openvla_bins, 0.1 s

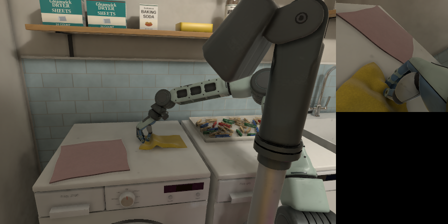R -109 133 962, 1 96 28, -98 7 -19, 1, tips 13 29 104, 18 43 105, 4 42 104, -11 40 102, -23 41 92. Camera 1294, 3 -95 -31

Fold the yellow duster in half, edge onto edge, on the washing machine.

128 124 126 131 125 134 0 128 125 129 128 133 129 128 131 129 128 132 128 128 131 128
